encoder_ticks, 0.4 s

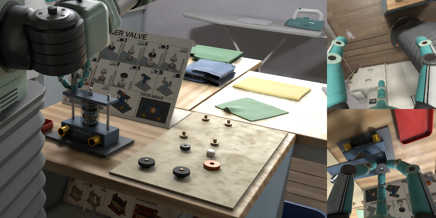R joints 106 18 -115 86 -98 86 -165, 541 -81 1021, 0 0 -100, 93 37 0, 23, tips 0 -20 146, 18 9 147, -16 10 146. L joints 112 59 -83 125 -113 131 -68, 360 276 1175, 0 0 -100, 0 -100 0, 142, tips 0 82 147, 71 -41 147, -71 -41 147. Torso joints 425. Base. Camera -762 -519 1429, 94 12 -33, 15 -99 7
3256,2254,740,3030,938,3023,176,23,0,-20,146,18,9,147,-16,10,146,3328,2722,1100,3470,764,3538,1274,142,0,82,147,71,-41,147,-71,-41,147,425,0,0,2048

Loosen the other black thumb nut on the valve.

3259,2253,740,3028,939,3025,165,11,0,-20,146,18,9,146,-15,10,146,3327,2722,1100,3471,764,3538,1274,142,0,82,147,71,-41,147,-71,-41,147,426,0,0,2048
